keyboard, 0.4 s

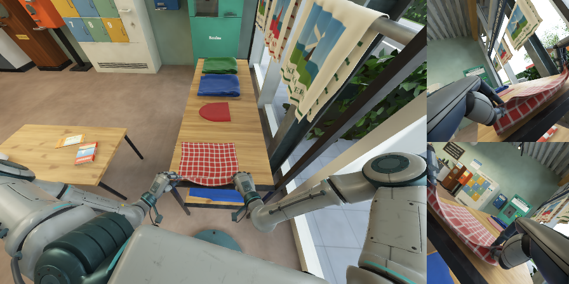R 97 637 271, -15 84 53, -23 -55 80, 0, tips 16 41 122, 23 52 120, 3 47 123, -12 47 120, -28 50 106. L -163 636 272, 51 67 54, -20 70 -69, 0, tips 15 -41 123, 22 -56 121, 4 -51 124, -12 -48 120, -28 -61 108. Camera 1480, 0 79 61, 100 0 0

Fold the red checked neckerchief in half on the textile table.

R> r33 w32 k8 e3 l2 thumb 0 1 0 index 0 -1 -1 L> r30 w32 k1 q2 thumb 0 1 0 index -1 6 -2
